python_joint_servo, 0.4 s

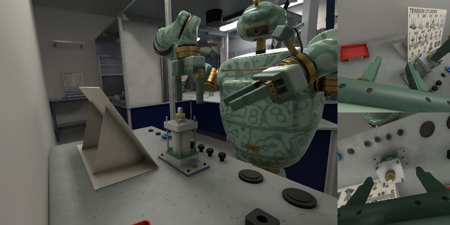R joints 138 21 -106 95 -89 102 -132, 479 -63 1065, 1 2 -100, 19 98 2, 98. L joints 89 60 -64 128 82 -52 -139, 537 118 1070, 61 -66 -43, -74 -68 0, 56. Torso joints 235. Base. Camera 893 317 1125, -64 -74 -18, -75 66 -5
right.servo_j([2.408, 0.362, -1.853, 1.666, -1.555, 1.773, -2.306])
right.gripper.move(0.098)
left.servo_j([1.547, 1.053, -1.114, 2.239, 1.426, -0.911, -2.426])
left.gripper.move(0.056)
torso.move(0.235)
base.move(0.000, 0.000, 0.000)

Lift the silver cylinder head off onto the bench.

right.servo_j([2.303, 0.400, -1.929, 1.701, -1.614, 1.641, -2.328])
left.servo_j([1.547, 1.053, -1.114, 2.240, 1.426, -0.912, -2.425])
